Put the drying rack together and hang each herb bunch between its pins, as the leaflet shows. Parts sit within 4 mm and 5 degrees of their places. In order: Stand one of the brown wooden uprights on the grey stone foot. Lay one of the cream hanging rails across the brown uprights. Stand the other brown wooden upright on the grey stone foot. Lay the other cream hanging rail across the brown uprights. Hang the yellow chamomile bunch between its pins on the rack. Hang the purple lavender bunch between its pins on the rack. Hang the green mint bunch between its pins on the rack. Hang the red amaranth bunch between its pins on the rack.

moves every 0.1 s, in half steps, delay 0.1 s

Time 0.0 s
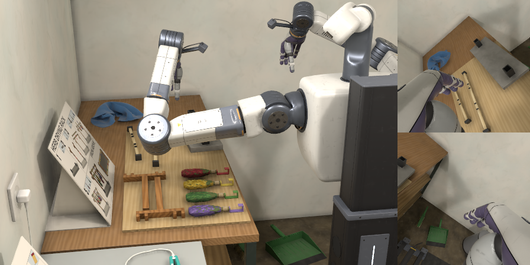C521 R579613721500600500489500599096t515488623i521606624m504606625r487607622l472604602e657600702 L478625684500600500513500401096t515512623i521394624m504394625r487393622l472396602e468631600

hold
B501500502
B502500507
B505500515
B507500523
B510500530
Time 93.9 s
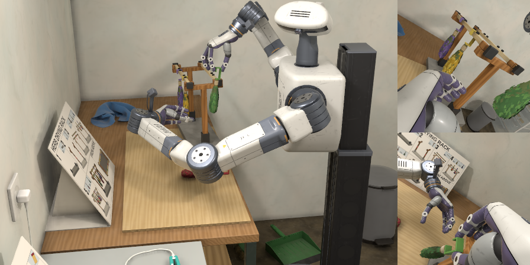C521 R517610712490599495401490493025t514528625i522559625m504576626r487577622l473579609e556580798 L487653699592532525526501403069t516495624i521411625m504411625r487410622l472409608e503656605

R559474582503506492500e557550543 L509534455488506564500
R524496609504508489500e555582551 L510538457488506564500
R492522623504508489500e551604553 L512540453488506564500
R475546618504508491500 L518546446488506564500
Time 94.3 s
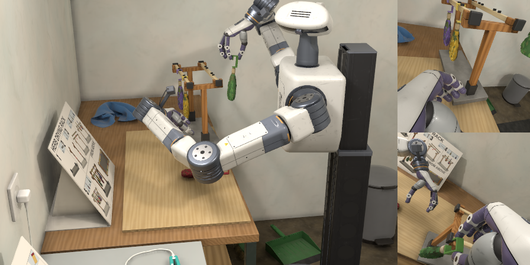C521 R530604730495600497400495498025t514528625i522559625m504576626r487577622l473579609e571595809 L488662689566574516520503402069t515495624i521411625m504411625r487410622l472409608e504650590

R464564601504506494500 L519548436488506564500
R456574582504506494500 L519552430488506564500e535486415
R456568560504504496500 L516552434489506559500e540488419
R465554538503504496500 L516550443489506555500
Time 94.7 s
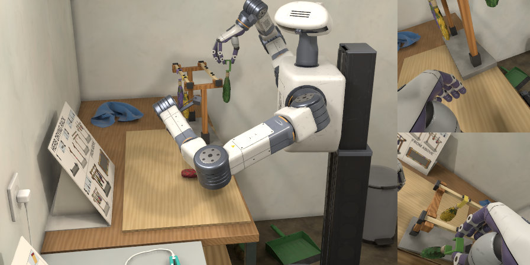C521 R524615747499600498400499502024t514528625i522559625m504576626r487577622l473579609e577610813 L490672678533594507515502401069t515495624i521411625m504411625r487410622l472409608e509648578

R474536520 L513540455491504545500
R486518507 L509524469495504530500
R492504502 L504512482496502515500
hold
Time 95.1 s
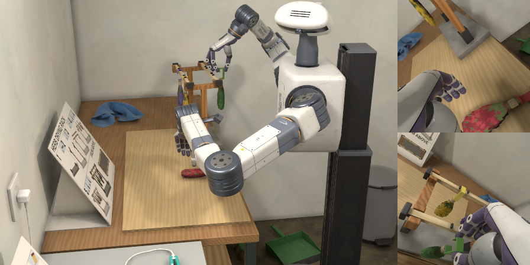C521 R518623752501600499400501503024t514528625i522559625m504576626r487577622l473579609e580616814 L492680668501600501511501401069t515495624i521411625m504411625r487410622l472409608e516647566

R498500501 L499502498
L500500500500500500500
hold
L500500500
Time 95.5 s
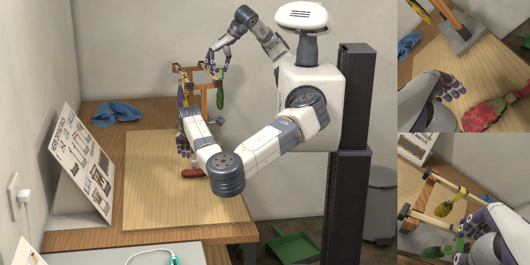C521 R518623752501600500400501503024t514528625i522559625m504576626r487577622l473579609e580616814 L492681667500600500511500401069t515495624i521411625m504411625r487410622l472409608e517647566

R496500500502504499500 L497512499
R490500498502506499500 L497524499
R485502496502510499500 L499538498
R479502495502512499500 L498544501
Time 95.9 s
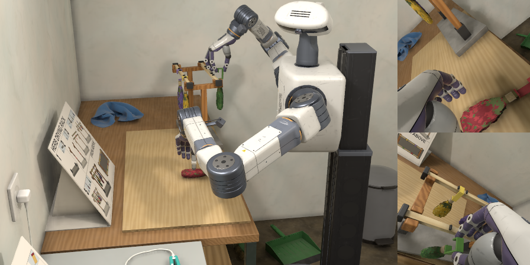C521 R517623752501600500400501505024t514528625i522559625m504576626r487577622l473579609e579614814 L492683667500600500511500401069t515495624i521411625m504411625r487410622l472409608e517648566

R477502494502510499500 L498540501
R474500493 L500532500
R475502495 L500520500
R480504496
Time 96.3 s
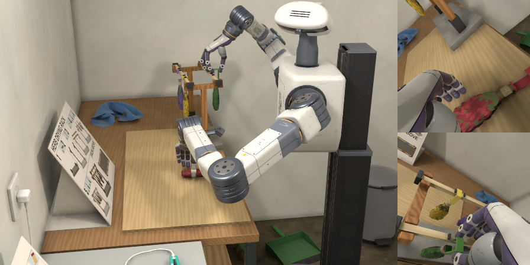C521 R513623751502600501401502512024t514528625i522559625m504576626r487577622l473579609e575611813 L492690667500600500511500401069t515495624i521411625m504411625r487410622l472409608e518651566

R488508499 L500504500
R495514498
R499520498
R500522500
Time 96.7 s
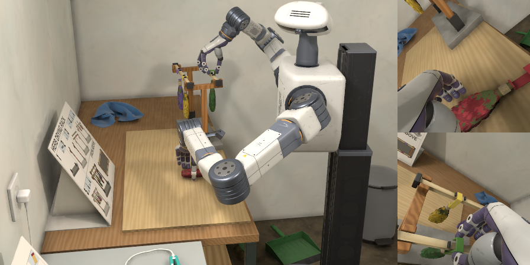C521 R510625751502600501401502512024t514528625i522559625m504576626r487577622l473579609e573610813 L492692667500600500511500401069t515495624i521411625m504411625r487410622l472409608e519652566

R501518502
R500512500
hold
hold
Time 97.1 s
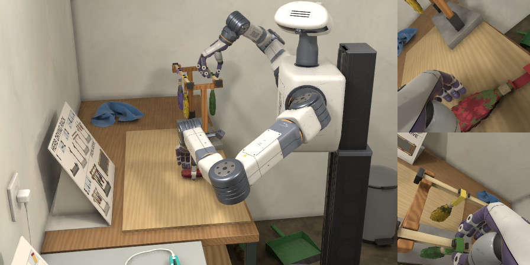C521 R510628751502600501401501512024t514528625i522559625m504576626r487577622l473579609e575612813 L492692667500600500511500401069t515495624i521411625m504411625r487410622l472409608e519652566

hold
Lt501492500i500507500m500507500l501502501
Lt502484500i501512500m500511500
Li501512500m500511500
Li500510500m500509500
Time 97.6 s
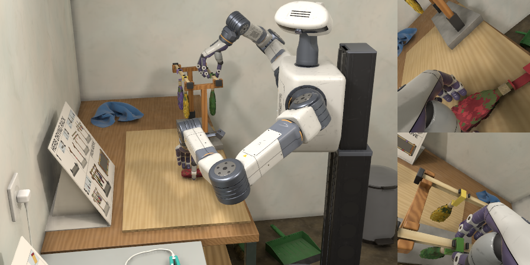C521 R510628751502600501401501512024t514528625i522559625m504576626r487577622l473579609e574612813 L492692667500600500511500401056t516488625i521418625m504417625r487410622l473410609e519652566

Lm500506500
Lt500495500i499507500m500509499
Li500509499m500511498
L500500500i500510499m500511497
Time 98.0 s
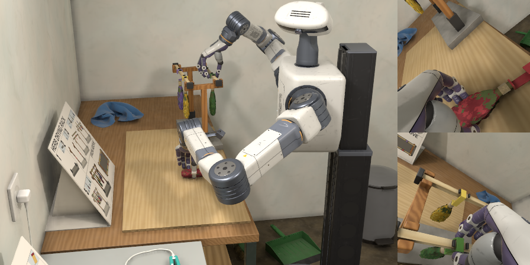C521 R510628751502600501401501511024t514528625i522559625m504576626r487577622l473579609e574612813 L492692667500600500511500401043t517483625i521426626m504425626r487410622l473411609e519652566

Lt500492499i500510499m500511497
Lm501508497
Li500506499m501505497
hold
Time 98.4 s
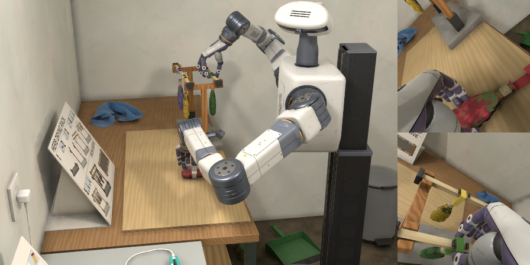C521 R510628751502600501401501511024t514528625i522559625m504576626r487577622l473579609e574612813 L492692667500600500511500401042t518487625i521431626m504429625r487410622l473411609e519652566

hold
Rt501502500i499500500 L499492498
Rt500499500i500499500 L500482500
Rt500498500i500502500m500502500r500502500l500502500 L504466507502500495500
